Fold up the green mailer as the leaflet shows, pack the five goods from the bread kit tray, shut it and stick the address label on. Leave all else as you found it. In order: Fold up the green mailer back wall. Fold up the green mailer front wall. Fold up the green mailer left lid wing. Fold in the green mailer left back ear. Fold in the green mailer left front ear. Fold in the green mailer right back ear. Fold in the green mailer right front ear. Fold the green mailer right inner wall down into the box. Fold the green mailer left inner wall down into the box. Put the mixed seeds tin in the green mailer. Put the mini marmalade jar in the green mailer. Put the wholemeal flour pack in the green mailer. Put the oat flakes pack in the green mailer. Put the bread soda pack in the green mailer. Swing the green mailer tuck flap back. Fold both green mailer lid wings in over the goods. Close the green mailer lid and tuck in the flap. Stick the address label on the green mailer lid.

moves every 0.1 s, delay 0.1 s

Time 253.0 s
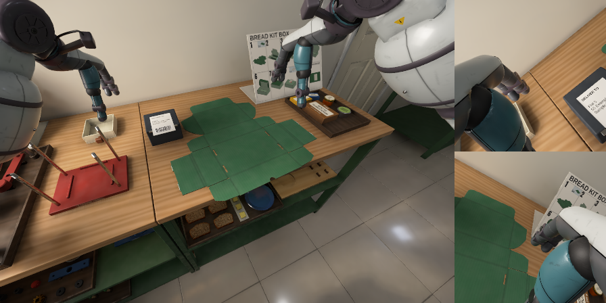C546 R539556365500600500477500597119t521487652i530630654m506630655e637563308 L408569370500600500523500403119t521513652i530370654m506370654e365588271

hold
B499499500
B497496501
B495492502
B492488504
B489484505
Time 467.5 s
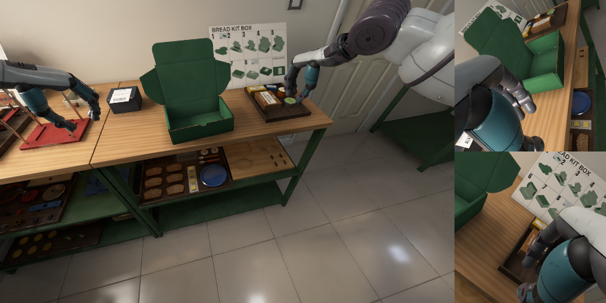C546 R558573388496600506463493593025t521535653i530581654m505581654e656544288 L399569346505599509433510427036t521470653i530413654m506414654e335556230

R543494503497510498500t500499500i499501500m500501500 L469490462503484496500
R530498502498507498500t500496500i499505500m500505500 L473495466502486496500
R515498502t500493500i500507500m500507500 L475495471502487497500
R504499501t500490500i500510500m500510500 L482498480501491498500
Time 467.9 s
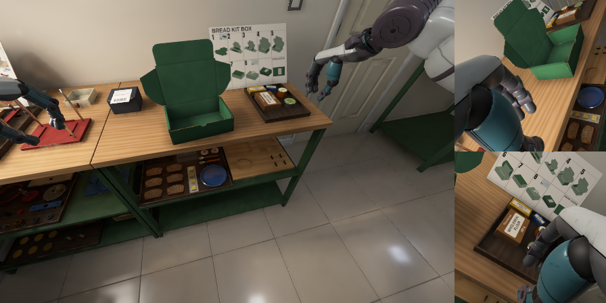C546 R574571389498600504475496597034t521531653i530586654m505586654e660541281 L386566330508599514452516414037t521470653i530413654m506414654e330543198

Rt500489500i500511500m500511500 L490499489501495499500
Rt500488500i500511500m500511500 L496500497
Rt500488500i500511500m500511500
Rt500488500i500511500m500511500 L500501501
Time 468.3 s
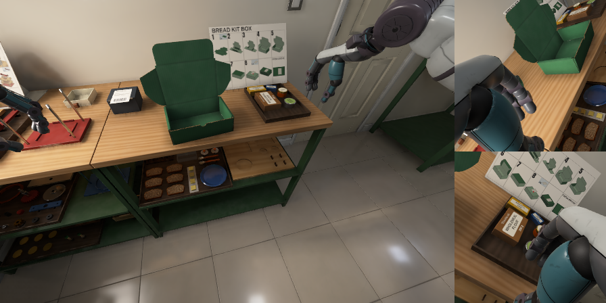C546 R574571389499600504475496597058t521519653i530597654m505598654e660540281 L383566328508598516456518412037t521470653i530413654m506414654e331540192

Rt500488500i500511500m501511500
Rt500488500i500511500m501511500
Rt500489500i500510500m500510500
Ri500507500m500507500
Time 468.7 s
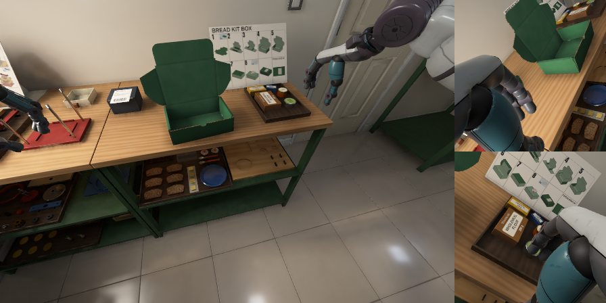C546 R574571389499600504475496597086t521505653i530611654m506611654e660541281 L383566328508598516456518412037t521470653i530413654m506414654e331540192

hold
hold
B502498500
B506492500
B511485500
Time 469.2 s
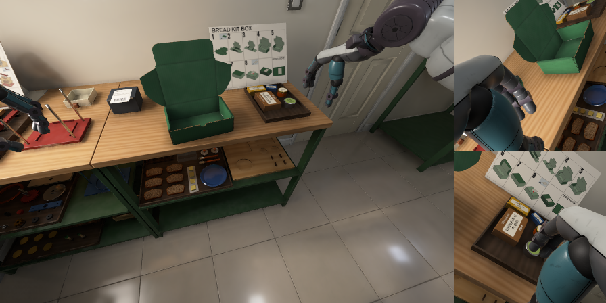C546 R574571389499600504475496597097t521499653i530616654m506616654e660541281 L383566328508598516456518412037t521470653i530413654m506414654e331540192

B516477500
R503503503499501500500 B521471499
B524466499
B526464499
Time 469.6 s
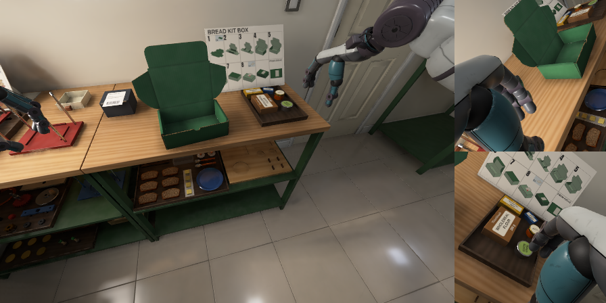C546 R574571389500600503476497597097t521499653i530616654m506616654e662541283 L383566328508598516456518412037t521470653i530413654m506414654e332540194

R500500500 B526465500
B524467500
B521471500
B517476500
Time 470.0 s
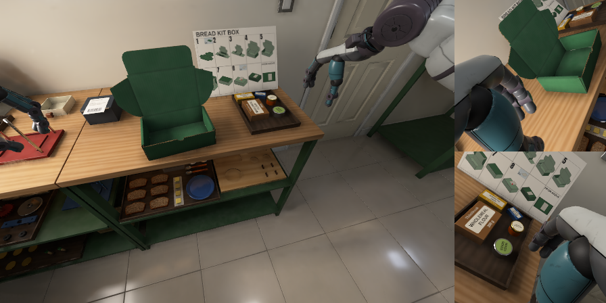C547 R574571389499600503476497597097t521499653i530616654m506616654e661540282 L383566328508598515456517412037t521470653i530413654m506414654e332540193

B512483500
B507491500
hold
hold
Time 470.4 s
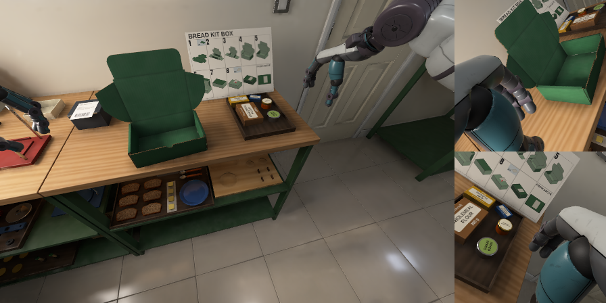C547 R574571389499600503476497597097t521499653i530616654m506616654e660540281 L383566328508599515456517412037t521470653i530413654m506414654e330540191

hold
hold
hold
hold
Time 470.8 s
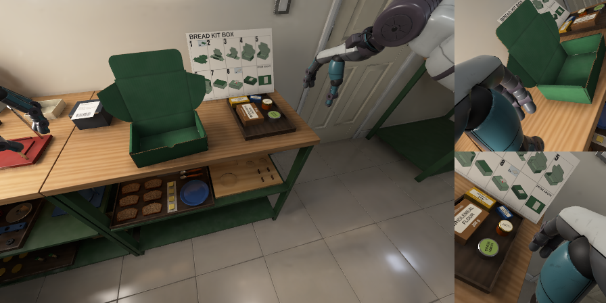C546 R574571389499600503476497597097t521499653i530616654m506616654e660541281 L383566328508598516456518412037t521470653i530413654m506414654e331540192

hold
hold
R499500500
R498502502500498500500t501502500i500498500m500498500
